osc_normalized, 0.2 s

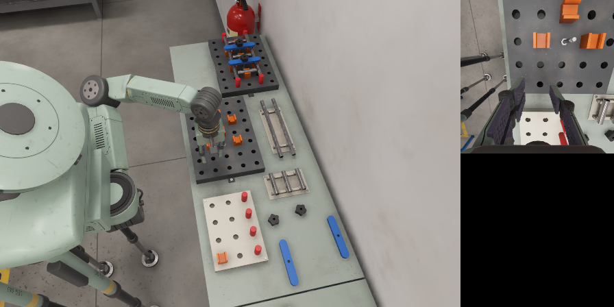R 518 153 114, 0 0 -100, 100 0 0, 41. Base. Camera 462 -431 1006, 11 54 -84, 98 -20 0

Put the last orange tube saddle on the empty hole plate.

[-0.027, -0.298, 0.023, 0.000, 0.000, 0.000, 0.31, 0.000, 0.000, 0.000]
